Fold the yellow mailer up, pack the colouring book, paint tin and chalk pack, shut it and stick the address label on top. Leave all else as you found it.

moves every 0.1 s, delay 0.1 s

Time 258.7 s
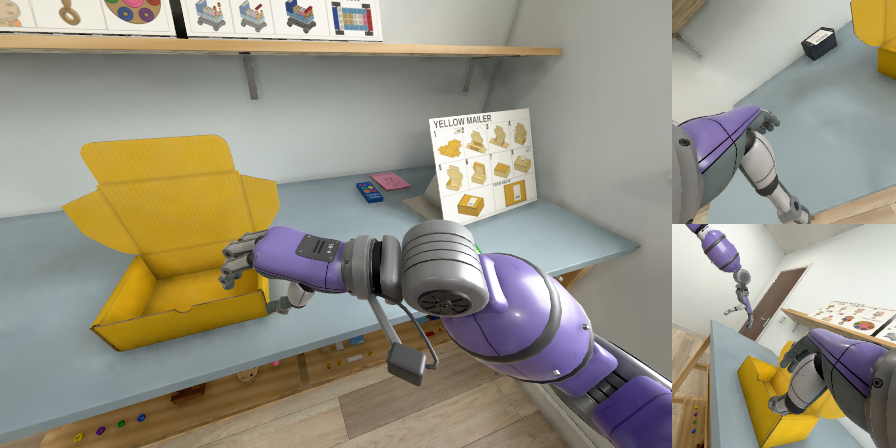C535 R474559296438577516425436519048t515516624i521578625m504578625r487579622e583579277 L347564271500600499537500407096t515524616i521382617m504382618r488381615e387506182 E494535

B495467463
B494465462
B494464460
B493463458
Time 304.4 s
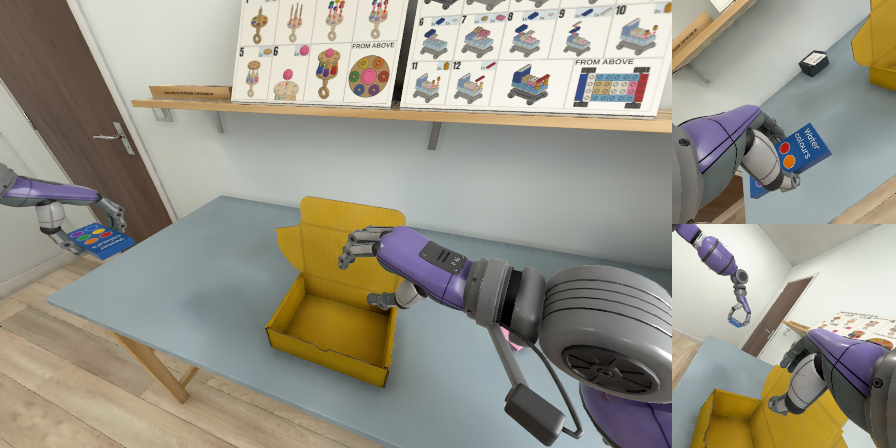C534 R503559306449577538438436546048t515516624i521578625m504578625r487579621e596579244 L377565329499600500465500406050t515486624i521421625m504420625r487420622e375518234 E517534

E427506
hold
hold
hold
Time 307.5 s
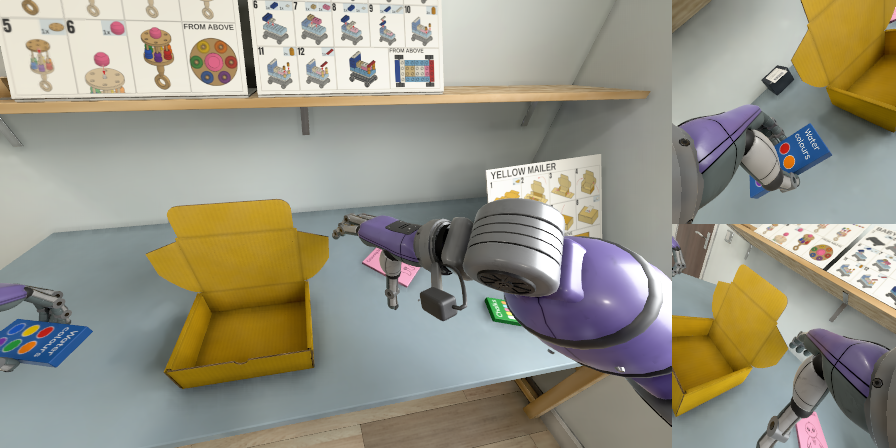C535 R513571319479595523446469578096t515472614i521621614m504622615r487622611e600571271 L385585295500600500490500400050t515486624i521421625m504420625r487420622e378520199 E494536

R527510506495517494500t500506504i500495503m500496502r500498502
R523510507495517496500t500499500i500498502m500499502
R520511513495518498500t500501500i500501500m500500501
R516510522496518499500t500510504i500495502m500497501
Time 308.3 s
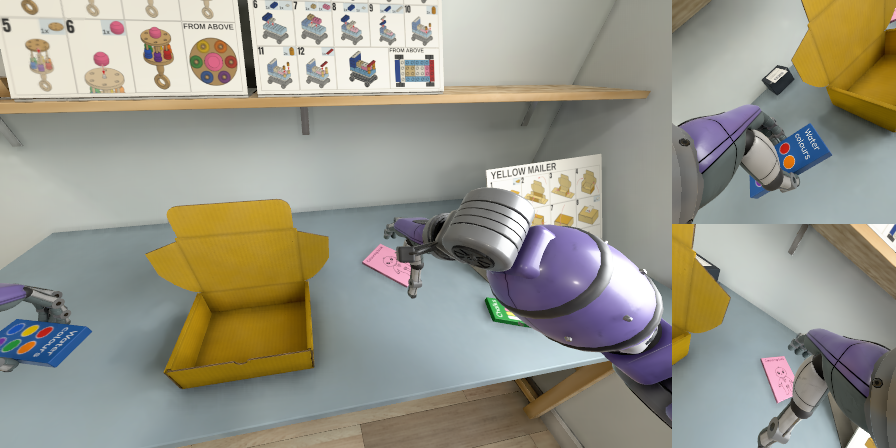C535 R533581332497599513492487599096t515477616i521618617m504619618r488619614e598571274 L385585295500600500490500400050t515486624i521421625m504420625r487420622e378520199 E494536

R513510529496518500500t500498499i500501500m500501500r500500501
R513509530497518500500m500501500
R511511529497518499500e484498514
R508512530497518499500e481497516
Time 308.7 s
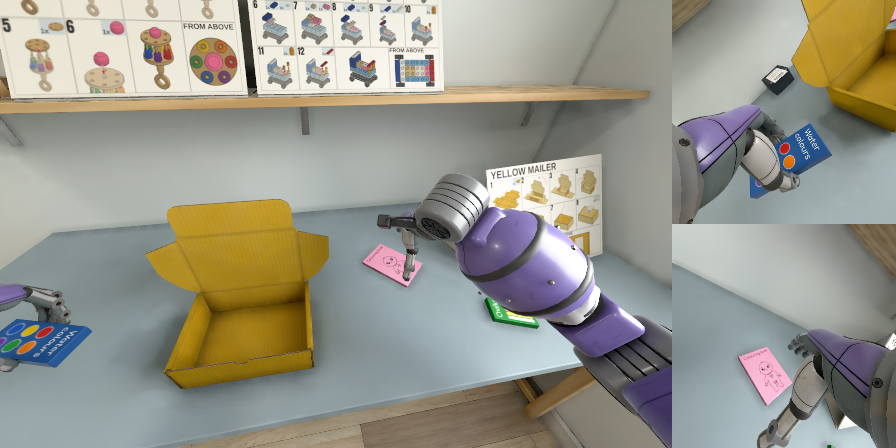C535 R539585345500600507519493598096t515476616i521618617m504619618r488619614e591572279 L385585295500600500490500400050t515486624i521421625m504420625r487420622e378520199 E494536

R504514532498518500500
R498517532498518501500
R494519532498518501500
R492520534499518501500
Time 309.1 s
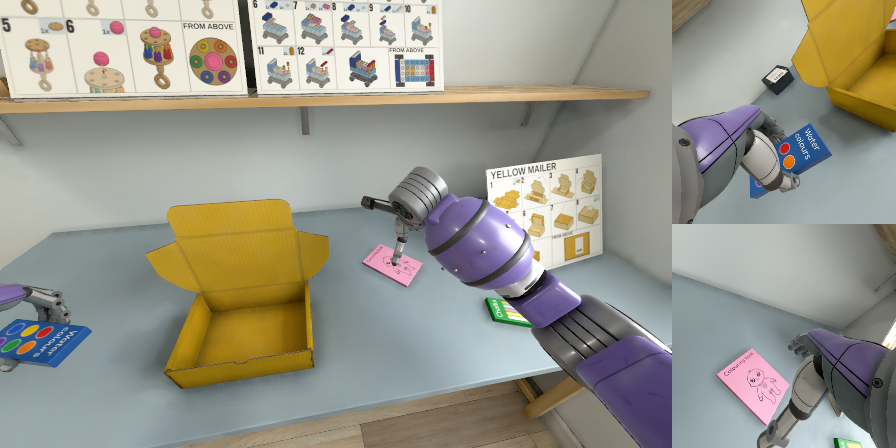C535 R541591358501600501546499589096t515476616i521618617m504619618r488619614e580571287 L385585295500600500490500400050t515486624i521421625m504420625r487420622e378520199 E494536

R493516527500514500500
R496508513
R499501502501501500500
hold
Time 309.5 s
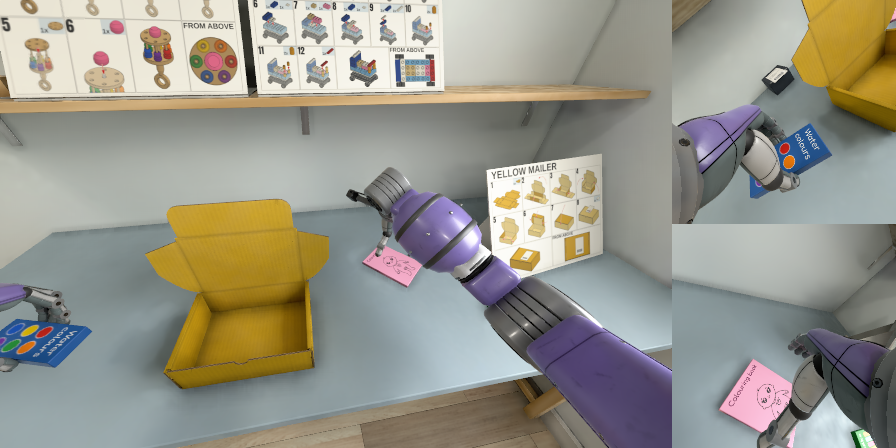C536 R538598369500600499562500578096t515476616i521618617m504619618r488619614e568570292 L385585294500600500490500400050t515486624i521421625m504420625r487420622e378520198 E494536

R500500500
R501507499 L500500500
R504519497501500500500
R506527497502501501500
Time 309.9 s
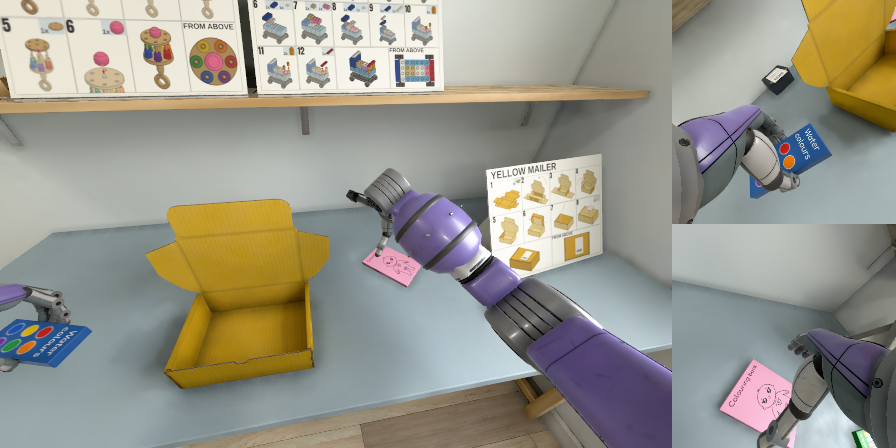C535 R538599369500600500562500578096t515476616i521618617m504619618r488619614e568571292 L385585295501600500490500400050t515486624i521421625m504420625r487420622e378520198 E494536

R505529498
R503527498t500503502i500497502m500497502r500496502e504508493
R501522499t500505503i500496502m500498501
R500517500t500501501i500497502m500498502
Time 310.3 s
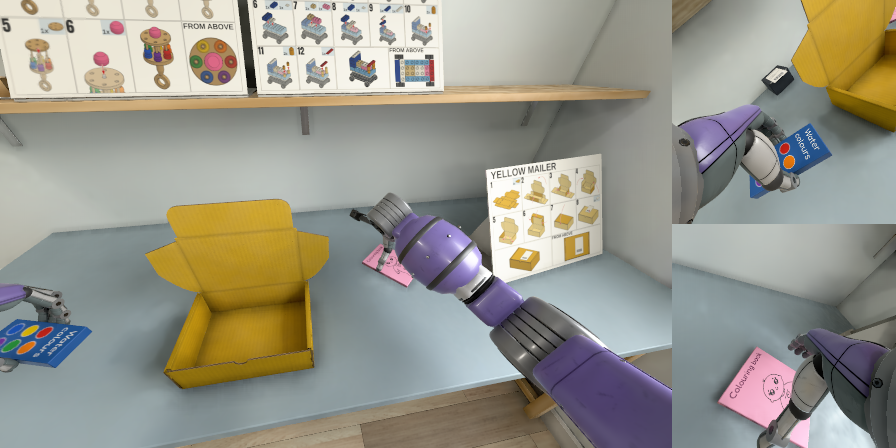C535 R540611368499600501563499578096t515476616i521617618m504618618r488618615e570576288 L385585294501600500490500400050t515486624i521421625m504420625r487420622e378520198 E494536

R500511500t500503502i500496502m500495503r500496502
R500505500r500497502
Rt500503501
Rt500506502i500496502m500498500
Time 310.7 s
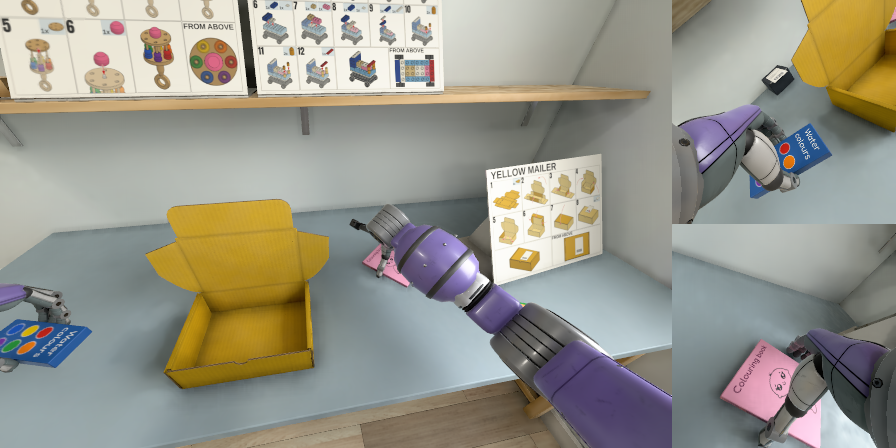C535 R540616368499600502563499578096t515480619i521612620m504613622r488613618e570578287 L385585294501600500490500400050t515486624i521421625m504420625r487420622e378520199 E494536

Rt500503502i500499501m500498502r500498501
Rt500503502i500497502m500496502r500496502
Rt500502500i500499500m500499500
Rt500512503i500493502m500495501
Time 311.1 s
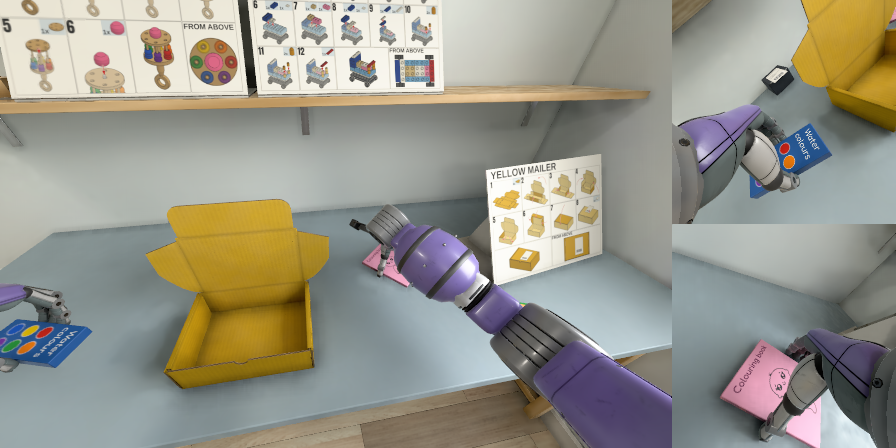C535 R540616368499600502563499578096t515485621i521609622m504611623r488610620e570578287 L385585294501600500490500400050t515486624i521421625m504420625r487420622e378520199 E494536

Rt500518504i500491503m500493502r500495502
Rt501522504i500488504m500491502
Rt501524503i499485504m500492502
Rt501524503i499483504m500492502r500494502
Rr500496501
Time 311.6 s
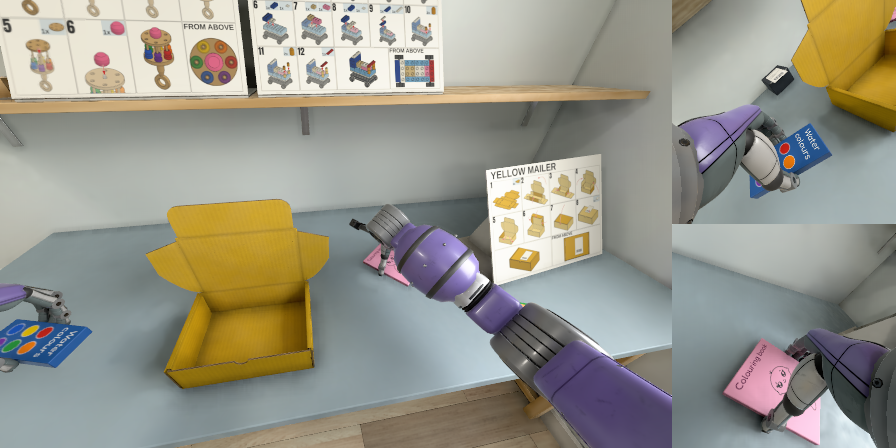C535 R540616368499600502563499578096t515491623i521606624m504607624r488607621e570577287 L385585295501600500490500400050t515486624i521421625m504420625r487420622e378520199 E494536

Rt501529504i500478505m500487502r500494501
Rt501530504r500495501
R500502499
hold
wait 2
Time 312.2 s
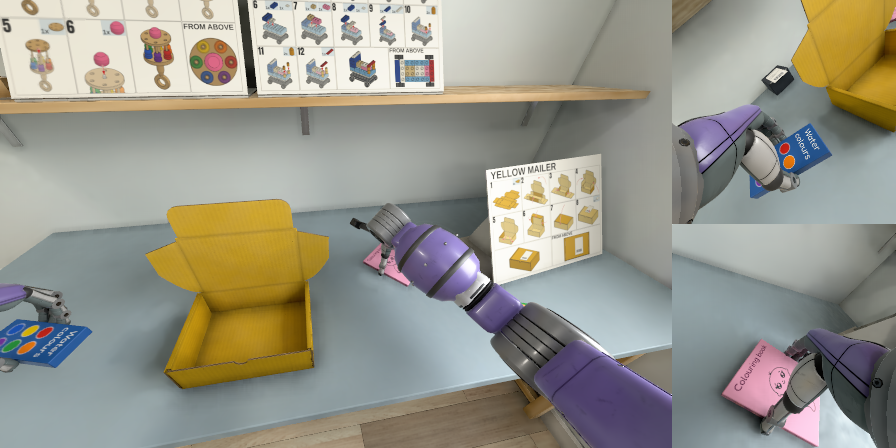C535 R540615368499600502563499578096t515490624i521605624m504605625r488605621e570577287 L385585294501600500490500400050t515486624i521421625m504420625r487420622e378520199 E494536

hold
hold
R499502499t500532504i499480504m500490501r500495501
Lt501482497m500505499r501501500
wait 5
R500501499
R500500499
R500499500
hold
R500497500
R500496500
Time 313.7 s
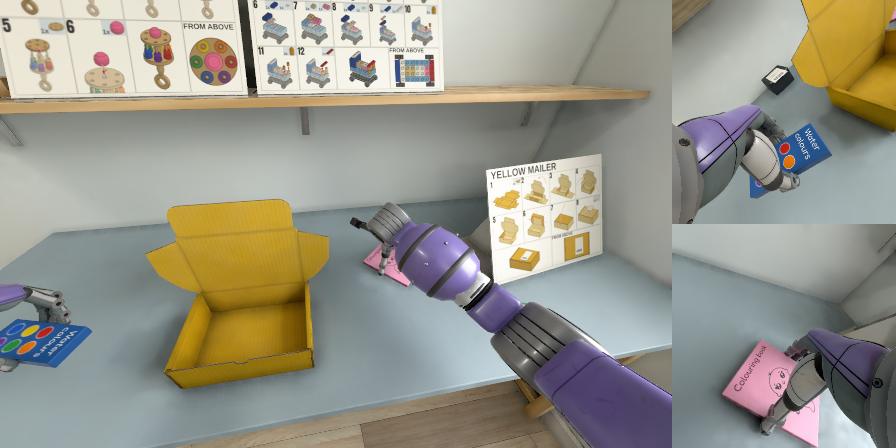C535 R540615367499600501563500578096t515490624i521604625m504605625r487605622e570577287 L385585294501600500490500400050t515486624i521421625m504420625r488420622e378520199 E494536

R500496501
R500496500
R500492500
R500490500
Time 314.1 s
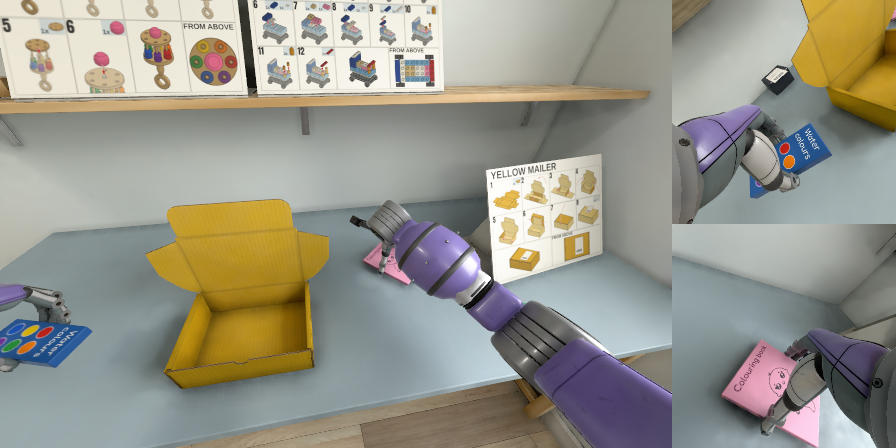C535 R540613367499600502563499578096t515490624i521604625m504605625r487605622e570577287 L385585294501600500490500400050t515486624i521421625m504420625r488420622e378520198 E494536

R500493500
hold
R500499500
hold
R500499497500498500500t499532503i500481504m501492500r501495501
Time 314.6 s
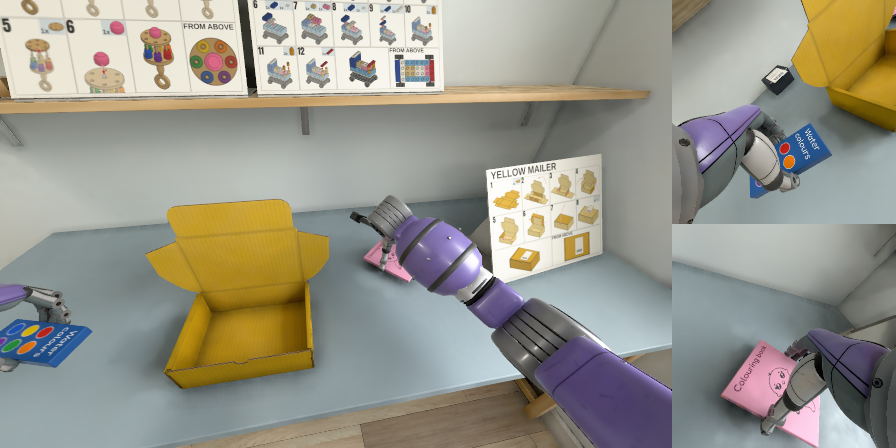C535 R540611367499600502563499578096t515490624i521604625m504605625r487605622e570576288 L385585294501600500490500400050t515486624i521421625m504420625r488420622e378520199 E494536

R498493481500493500500
R497488464500487500500
R497485456500484500500e534504480
R496485455499483500500
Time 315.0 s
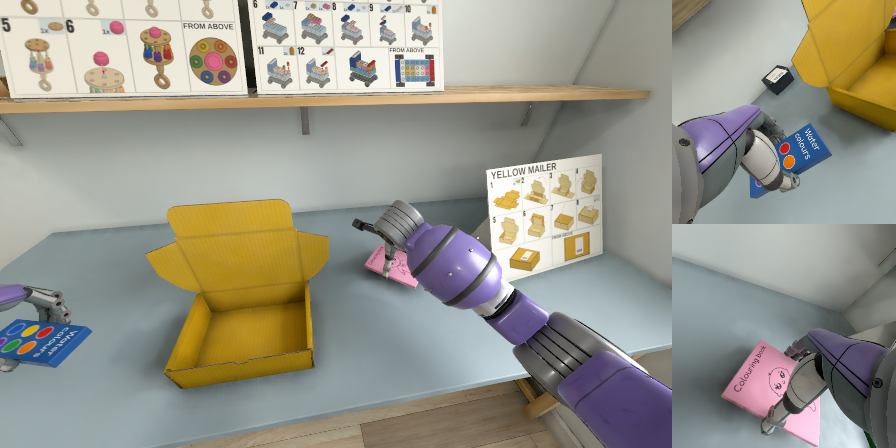C535 R539607357499600502552499585096t515490624i521604625m504605625r488605621e577578283 L385585294501600500490500400050t515486624i521421625m504420625r488420622e378520199 E494536

R493485455498483500500
R490485457498483500500
R483487462499484500500
R476487464499485501500
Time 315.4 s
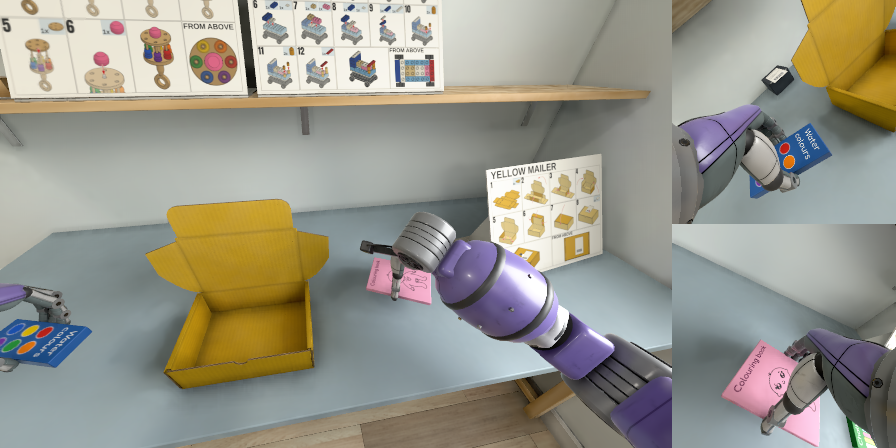C535 R536600338499600501528499596096t514490624i521604625m504605625r488605621e588578276 L385585294501600500490500401050t515486624i521421625m504420625r488420622e378520198 E494536

R471488467499485500500e496500503
R467489469499485500500t500532504i499481504m500491501r500494502e490500507
R465489471499486500500e484502510
R464489472499486500500
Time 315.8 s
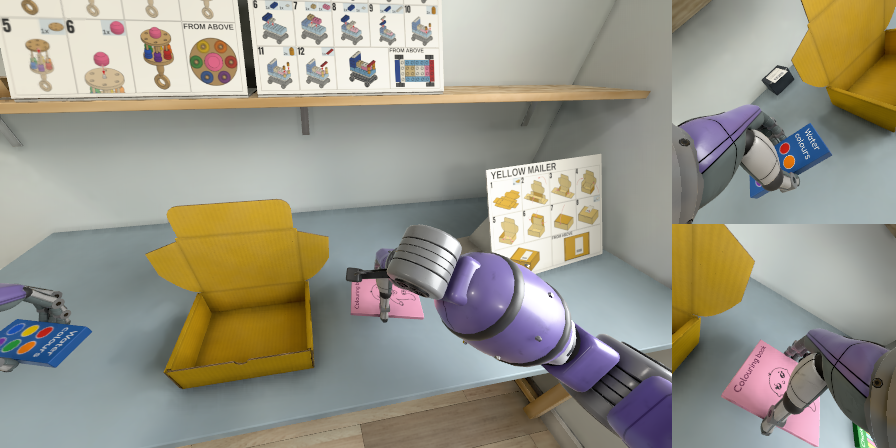C535 R522595324499600501507499600096t514490624i521604625m504605625r488605622e588579276 L385585295500600500490500400050t515486624i521421625m504420625r488420622e378520199 E494536

R463490473499487500500 Lt502482497
R462491477499489500500e474497517
R459493483499492500500e474486524
R456496488500495501500e471478528
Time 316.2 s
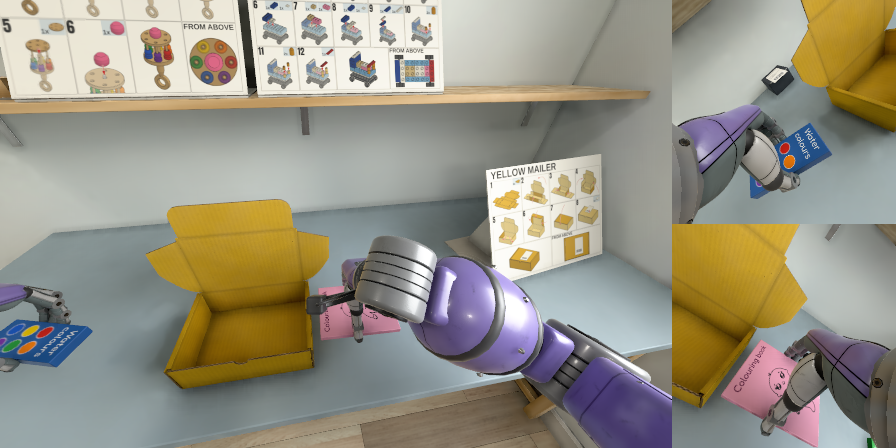C535 R506591313499600500488500599096t515490624i521604625m504605625r488604622e577580282 L385585295500600500490500400050t515486624i521421625m504420625r488420622e378520199 E494536

R454498493e468475528
R454499496e464473526
R453499498499499500500e462471523
R453499498e460469520
